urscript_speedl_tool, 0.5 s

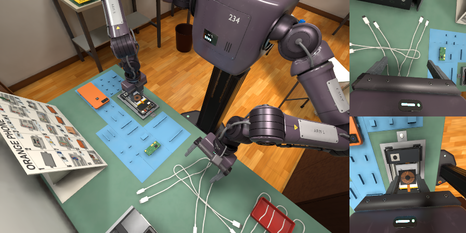R -150 685 569, 0 100 0, 68 0 74, 45. L 122 594 195, -38 91 -18, -70 -15 70, 110. Base. Camera 719, 5 83 55, 100 -6 0

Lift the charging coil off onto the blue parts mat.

speedl(in_tool([0.001, -0.003, -0.016, 0.00, 0.00, 0.00]), a=5) # right
rq_move(171) # right
speedl(in_tool([0.000, 0.000, 0.000, 0.00, 0.00, 0.00]), a=5) # left
rq_move(0) # left
set_base([0.000, 0.000, 0.000])
